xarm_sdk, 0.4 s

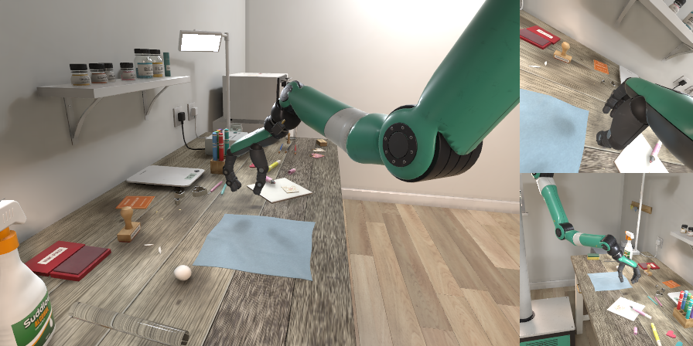R 530 -494 76, 2 -1 -100, 97 -23 2, 44, tips 22 24 153, 30 88 155, 6 89 155. Camera 337 301 401, 18 -93 -33, -98 -19 1
arm.set_servo_cartesian([529.6, -494.3, 76.4, 179.0, 0.3, 77.0])
arm.set_gripper_position(312)
arm.move_thumb(21.6, 24.3, 153.3)
arm.move_index(29.5, 88.2, 154.8)
arm.move_middle(6.0, 88.6, 154.5)

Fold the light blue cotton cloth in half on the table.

arm.set_servo_cartesian([554.8, -454.0, 69.6, 179.0, 0.0, 89.1])
arm.set_gripper_position(282)
arm.move_thumb(21.6, 28.2, 153.1)
arm.move_index(29.7, 87.9, 154.2)
arm.move_middle(6.0, 88.6, 154.0)
